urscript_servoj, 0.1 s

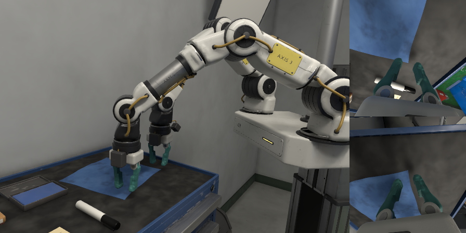R joints -14 43 7 100 -7 37 -33, 462 -35 38, 0 0 -100, -85 53 0, 24. L joints -12 56 -9 74 10 50 58, 565 127 39, 0 0 -100, -85 53 0, 24. Torso joints 796. Camera 562 727 334, -18 -96 -19, -98 18 5
servoj([-0.2490, 0.7461, 0.1147, 1.7523, -0.1298, 0.6468, -0.5717]) # right
rq_move(172) # right
servoj([-0.2016, 0.9814, -0.1543, 1.2957, 0.1692, 0.8743, 1.0171]) # left
rq_move(170) # left
set_torso([0.796])

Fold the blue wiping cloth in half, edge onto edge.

servoj([-0.2556, 0.7997, 0.1076, 1.7388, -0.1368, 0.6045, -0.5657]) # right
servoj([-0.1987, 1.0271, -0.1494, 1.2847, 0.1740, 0.8382, 1.0149]) # left
